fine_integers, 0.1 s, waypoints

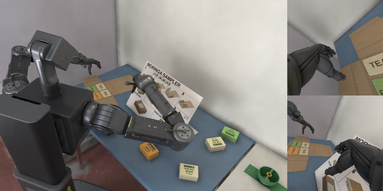R 455 -183 986, 22 41 -88, 92 22 33, 67, tips 13 0 105, 18 80 105, 3 81 105, -10 81 102, -23 80 90. L 665 179 877, 20 -10 -98, -89 41 -22, 70, tips 13 2 105, 18 -80 105, 3 -81 105, -10 -82 102, -23 -81 90. Base. Camera -488 -533 1709, 75 23 -62, 32 -95 4
45457,-18348,98571,-17743,-23937,-7276,6729,1252,48,10495,1760,8016,10547,339,8059,10523,-1045,8135,10223,-2341,8028,8971,66497,17900,87713,-16252,25378,-2884,6998,1266,193,10462,1766,-8039,10512,339,-8090,10519,-1049,-8151,10214,-2347,-8063,8956,0,0,0

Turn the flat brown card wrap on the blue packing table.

48413,-5907,92165,-16441,-25981,-5882,7042,1262,-197,10459,1758,8106,10531,339,8106,10521,-1048,8090,10224,-2369,8210,8908,67093,18790,86292,-15911,25414,-3109,7061,1281,226,10457,1764,-8097,10582,338,-8104,10520,-1049,-8187,10216,-2358,-8164,8887,14,-43,11
